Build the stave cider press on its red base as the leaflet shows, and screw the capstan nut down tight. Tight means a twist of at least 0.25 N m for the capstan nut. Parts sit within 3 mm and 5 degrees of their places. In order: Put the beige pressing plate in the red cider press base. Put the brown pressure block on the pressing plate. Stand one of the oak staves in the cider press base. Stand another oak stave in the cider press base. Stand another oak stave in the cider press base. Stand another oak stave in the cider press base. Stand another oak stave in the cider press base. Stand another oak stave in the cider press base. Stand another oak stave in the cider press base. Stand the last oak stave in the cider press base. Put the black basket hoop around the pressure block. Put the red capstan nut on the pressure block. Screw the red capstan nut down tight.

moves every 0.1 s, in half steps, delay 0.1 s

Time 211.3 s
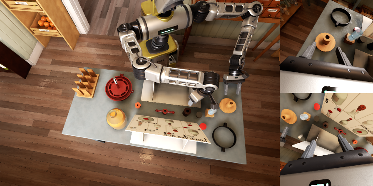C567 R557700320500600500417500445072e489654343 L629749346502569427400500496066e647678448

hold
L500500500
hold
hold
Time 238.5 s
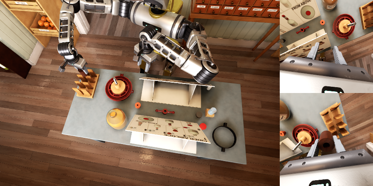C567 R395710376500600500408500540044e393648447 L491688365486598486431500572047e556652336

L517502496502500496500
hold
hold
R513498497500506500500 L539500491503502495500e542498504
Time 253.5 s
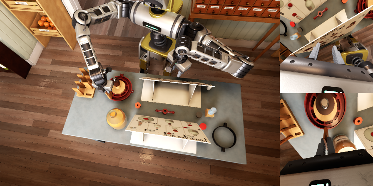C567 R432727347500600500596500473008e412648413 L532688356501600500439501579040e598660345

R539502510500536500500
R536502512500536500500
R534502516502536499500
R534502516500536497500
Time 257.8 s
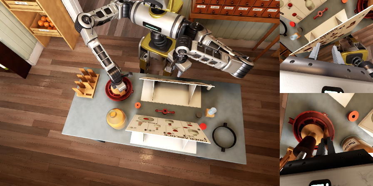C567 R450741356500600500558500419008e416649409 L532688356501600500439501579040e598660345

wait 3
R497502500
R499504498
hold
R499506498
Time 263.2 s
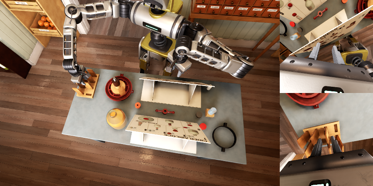C567 R387739371501600501484501401030e392660439 L532688356501600500439501579040e598660345

R499536498
R500522500
R500510500
hold
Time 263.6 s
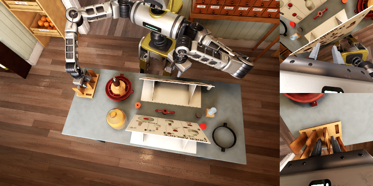C567 R387746371500600501485501401030e392664438 L532688356501600500439501579040e598660345

hold
R500500500500500500470
hold
hold
hold
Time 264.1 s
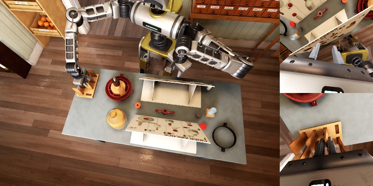C567 R387746371500600501485501401008e392664437 L532688356501600500439501579040e597660345

hold
hold
R500484500
R501464502
R501446502
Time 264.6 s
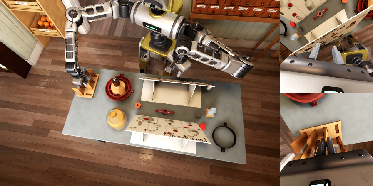C567 R387744371500600501485501401008e392663438 L532688356501600500439501579040e598660345

R503434500
R512430496500498500500
R524434491500492500500
R531456488500480500500
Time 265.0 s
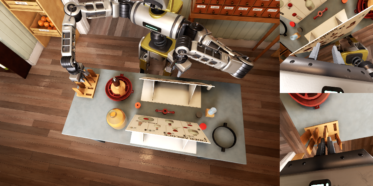C567 R388730371500600500486500401008e392658441 L532688356501600500439501579040e597660345

R536480487500468500500e508484488
R541494487500462500500
R547498485500462500500
R551500484500464500500
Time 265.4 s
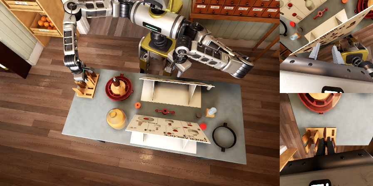C567 R397726368500600500510500401008e394654439 L532688356501600500439501579040e597660345

R551502484500464500500
R542504489500462500500
R531502493500462500500
R521500494500464500500
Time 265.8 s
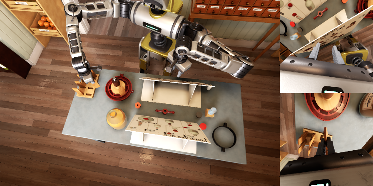C567 R407726365499600500538501407008e396654434 L532688356501600500439501579040e597660345

R516502495500464500500
R515502496500462500500
R515500496500462500500
R515500496500464500500
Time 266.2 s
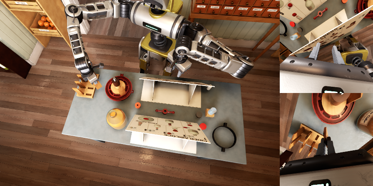C567 R410726364499600500562501422008e396655433 L532688356501600500439501579040e597660345

R515502496500464500500
R515502496500464500500
R516500497500462500500
R516502497500462500500e503496495
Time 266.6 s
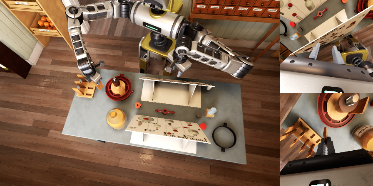C567 R414726363499600500582501442008e396655431 L532688356501600500439501579040e597660345

R514502499500464500500
R515502496500464500500
R516504497502464499500
R516504497502464499500
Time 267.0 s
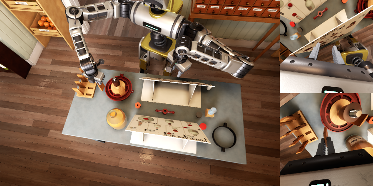C567 R417727362499600500595501468008e397655430 L532688356501600500439501579040e598660345

R516504497499462498500
R515504496499462498500
R515504496500464500500
R516502497500464500500
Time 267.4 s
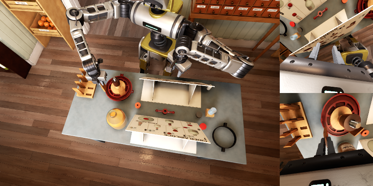C567 R420728362500600500600500496008e397657428 L532688356501600500439501579040e598660345

R516502497500462500500
R515504496500462500500
R515504496500464500500
R515502496500464500500
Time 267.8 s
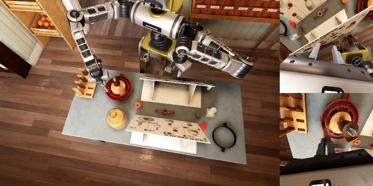C567 R424729361500600500597500524008e398658427 L532688356501600500439501579040e598660345

R516502497500464500500e505496493
R513504497500464500500
R510506497500468500500
R509510498500476500500
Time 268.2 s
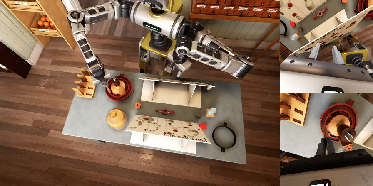C567 R427729360500600500587500550008e399658425 L532688356501600500439501579040e598660345

R509514498500484500500
R504518499500492500500
R501520502
R501514502
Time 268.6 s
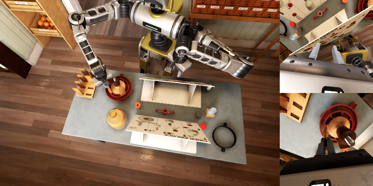C567 R428733360500600500581500558008e400659424 L532688356501600500439501579040e598660345

hold
hold
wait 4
R499500498
R500504497500498500500
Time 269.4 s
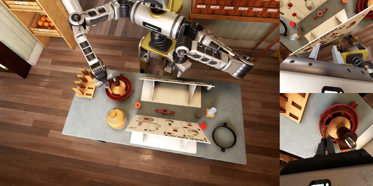C567 R428734360500600500581500558008e400660423 L532688356501600500439501579040e598660345

R503508497
R503508497
R502506499498500501500
R500506500
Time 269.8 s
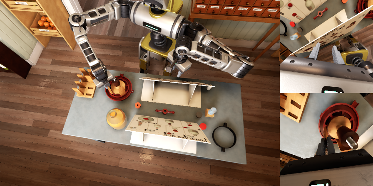C567 R429735359500600500581500559008e400661423 L532688356501600500439501579040e598660345

R501506502
R500508500
R500508500
R500508500
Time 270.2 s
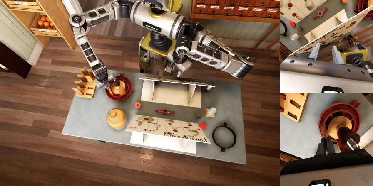C567 R429737359499600499581501559008e400662422 L532688356501600500439501579040e598660345

R500508500
R500508500
R502506499
R500506500
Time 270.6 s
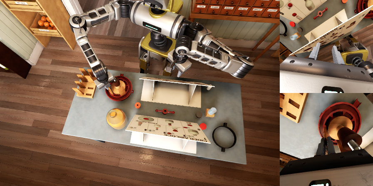C567 R429739359499600499581501559008e400663422 L532688356501600500439501579040e598660345

R500506500
R500506500
R499506498
R499508498
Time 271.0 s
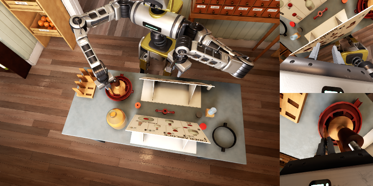C567 R429740359499600499581501559008e400663422 L532688356501600500439501579040e598660345

R500508500
R500508500
R500500500
hold
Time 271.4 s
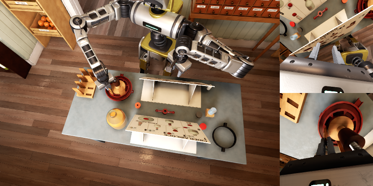C567 R429741359499600499581501559008e400664422 L532688356501600500439501579040e598660345

hold
hold
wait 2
R500500500500500500516
hold
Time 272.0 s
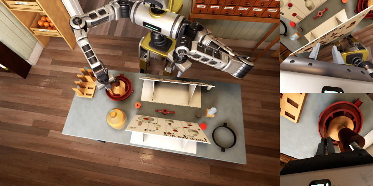C567 R429741359499600499581501559008e400664422 L532688356501600500439501579040e598660345

hold
hold
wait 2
R500486500
R498472501
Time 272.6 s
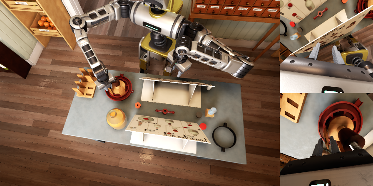C567 R429741359499600500581501559024e400664422 L532688356501600500439501579040e598660345

R494458502500498500500
R484452500500492500503
R460460499502482499500
R438472496502472499500
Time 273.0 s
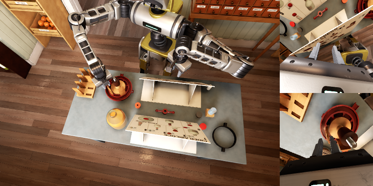C567 R426732359499600499578501563024e399660424 L532688356501600500439501579040e598660345

R429482498500466500500
R426490498500466500505
R423498498500468500500
R419504499500468500500
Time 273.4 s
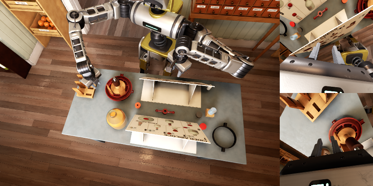C567 R410728359500600500561500580029e397661428 L532688356501600500439501579040e598660345

R417508503500468500500
R417510506501470502500
R417514506501472502500
R416514504500472500500
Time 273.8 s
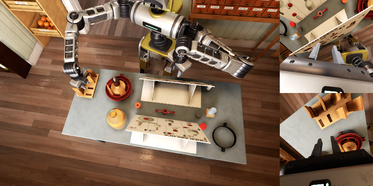C567 R392730360500600500541500591029e395664431 L532688356501600500439501579040e598660345

R414514505500472500500
R419516504498474501500
R436530503498478501500
R456544502498484501500
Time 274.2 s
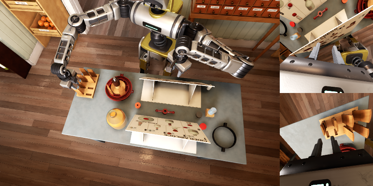C567 R374734361501600500522500598029e395668430 L532688356501600500439501579040e598660345

R476550502501492502500
R490548500501496502500
R499536498
R500524500
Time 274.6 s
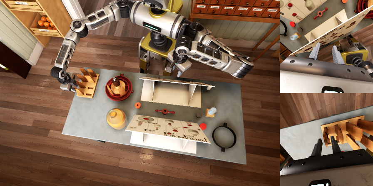C567 R370744362500600501516499599029e396674427 L532688356501600500439501579040e598660345

R500512500
hold
hold
R500500500500500500471
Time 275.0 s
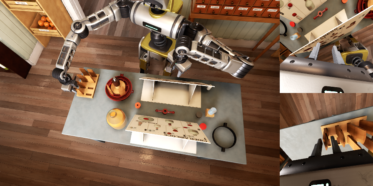C567 R370746362500600500516500599029e397676426 L532688356501600500439501579040e598660345

hold
hold
hold
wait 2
R500484500
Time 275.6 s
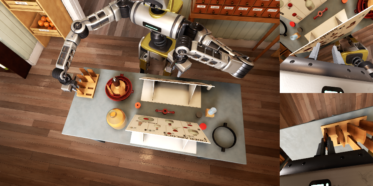C567 R370746362500600500516500599008e397676426 L532688356501600500439501579040e598660345

R500466500500502500500
R500450500500508500500e497468505 Le500500500
R502444499500516500500
R505440496500526500500
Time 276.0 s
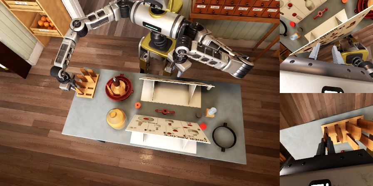C567 R370740362500600500518500598008e396672427 L532688356501600500439501579040e598660345

R508446494500534500500
R512460493500536500500
R518476491500536500500
R519486492500538500500
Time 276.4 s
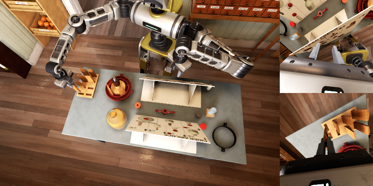C567 R371729360500600500541500591008e396666428 L532688356501600500439501579040e598660345

R519492492500538500500
R521496491500536500500
R524498491500536500500
R526500491500538500500
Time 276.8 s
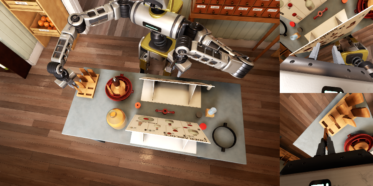C567 R376727358500600500565500576008e397665427 L532688356501600500439501579040e598660345

R528500490499538498500
R530500489499536498500
R532500489500536500500
R531500490500538500500
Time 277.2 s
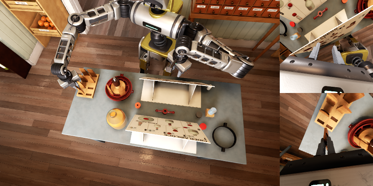C567 R382726356500600500583500555008e397664426 L532688356501600500439501579040e598660345

R528498490500538500500
R526498491500536500500
R528500490500536500500e508486491
R528500490500538500500e508488491
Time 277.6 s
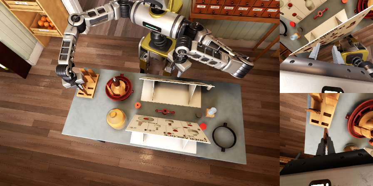C567 R388726354500600500596500529008e398663425 L532688356501600500439501579040e598660345

R526500491500538500500
R526502494500538500500
R528502493500536500500
R529500492500536500500
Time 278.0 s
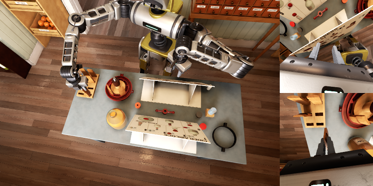C567 R394727352500600500600500501008e399661423 L532688356501600500439501579040e598660345

R528498490500538500500
R528500490500538500500
R528500493500538500500
R531500493500536500500
